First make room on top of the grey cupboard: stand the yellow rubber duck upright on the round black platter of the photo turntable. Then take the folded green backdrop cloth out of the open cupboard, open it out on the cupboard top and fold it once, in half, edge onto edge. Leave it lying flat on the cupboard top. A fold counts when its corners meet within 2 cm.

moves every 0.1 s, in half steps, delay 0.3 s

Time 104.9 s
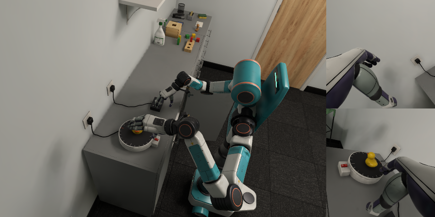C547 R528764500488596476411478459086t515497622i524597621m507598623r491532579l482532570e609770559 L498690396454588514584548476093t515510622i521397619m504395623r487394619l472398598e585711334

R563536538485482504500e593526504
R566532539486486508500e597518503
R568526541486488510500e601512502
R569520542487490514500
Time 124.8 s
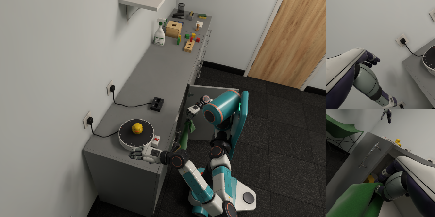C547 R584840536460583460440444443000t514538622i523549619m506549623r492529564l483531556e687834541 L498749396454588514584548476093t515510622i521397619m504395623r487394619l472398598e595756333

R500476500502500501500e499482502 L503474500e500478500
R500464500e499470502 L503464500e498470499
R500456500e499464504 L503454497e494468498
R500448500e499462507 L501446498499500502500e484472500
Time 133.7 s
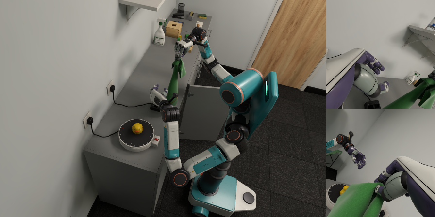C547 R541692534458580457444440443000t515538622i523549619m506549623r492529564l483531556e614738587 L519706482526526593595510470030t515475622i521430623m504430623r488430620l472427608e546761379

R471462515497498503500 L517504563516500488500
R472464513497498503500 L517502560516500488500
R477472511 L514502547512500489500
R483480507499500502500 L509502532509500492500
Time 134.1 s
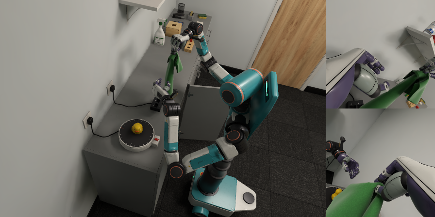C547 R534684538456578455446437444000t515538622i523549619m506549623r492529564l483531556e606733584 L522707496530511595595504470030t515475622i521430623m504430623r488430620l472427608e544767392

R493488502 L505500515
L502498504
hold
hold
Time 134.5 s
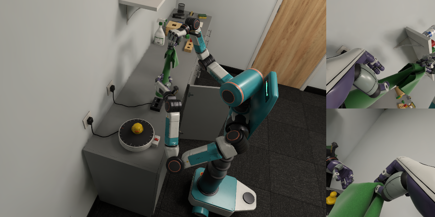C547 R529679540456577453448436444000t515538622i523549619m506550623r492529564l483531556e601728581 L525707505531500595595500469030t515475622i521430623m504430623r488430620l472427608e545772403

hold
hold
hold
hold
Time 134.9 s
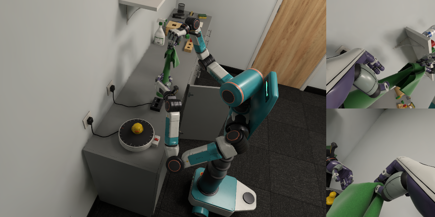C547 R529678540456577453448436444000t515538622i523549619m506550623r492529564l483531556e601728580 L525707506530500595595500470030t515475622i521430623m504430623r488430620l472427608e545773404

hold
hold
E503488
E508463
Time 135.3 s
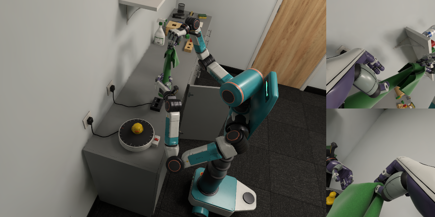C547 R529678540456577453448436444000t515538622i523549619m506550623r492529564l483531556e601728580 L525707506530500595595500470030t515475622i521430623m504430623r488430620l472427608e545772404

E515430
E522399
E526379
E527375
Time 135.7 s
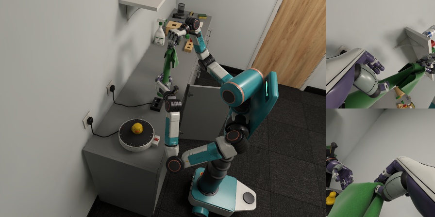C547 R529678540456577453448436444000t515538622i523549619m506550623r492529564l483531556e601728580 L525707506530500595595500470030t515475622i521430623m504430623r488430620l472427608e545772404

E524387
E519413
E511448
hold
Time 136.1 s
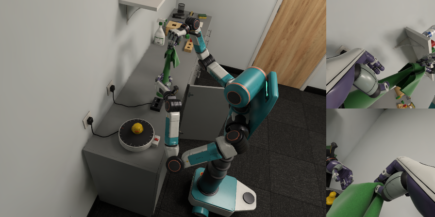C547 R529678540456577453448436444000t515538622i523549619m506550623r492529564l483531556e601728580 L525707506530500595595500470030t515475622i521430623m504430623r488430620l472427608e545772404

hold
hold
hold
hold
